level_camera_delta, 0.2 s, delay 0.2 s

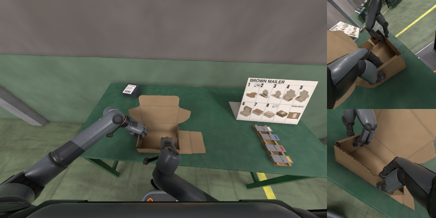R 6 606 229, 0 100 2, 3 -2 100, 4, tips 17 34 123, 24 54 125, 6 55 124, -13 54 121. L -144 606 308, 0 100 0, -100 0 3, 3, tips 17 -37 123, 24 -56 125, 6 -57 124, -13 -57 121. Base. Head 0 49. Camera 667, 0 75 66, 100 0 0

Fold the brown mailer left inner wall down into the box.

R501479502500500500540t500481500i502523500m500521500r498520500 L500504501500500500497t504473487i499516493m500508496r500505498 B500500500 E499500
